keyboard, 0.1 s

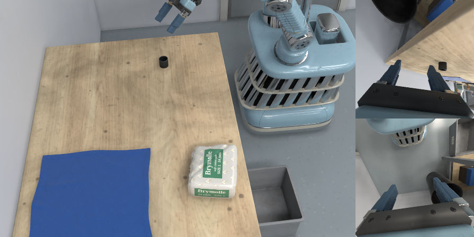R 67 1072 1732, 0 100 0, 8 0 -100, 94. L -95 1004 1324, -64 66 -40, 55 3 -83, 70. Camera 1971, -4 76 65, 100 5 0

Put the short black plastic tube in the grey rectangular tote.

L> d5 f2 s23 k1
